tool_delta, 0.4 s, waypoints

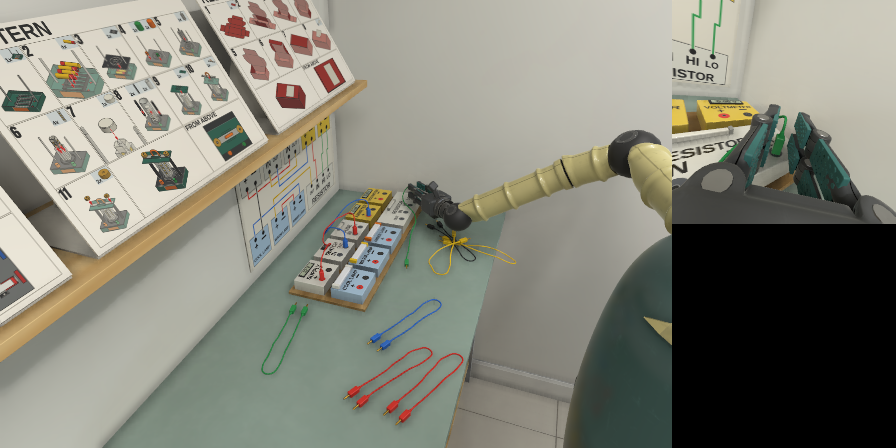R 232 748 1471, -41 5 91, 91 0 41, 22. Base. Camera 1647, -3 51 86, 100 6 0

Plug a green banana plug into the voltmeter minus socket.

R502501488 B500500500
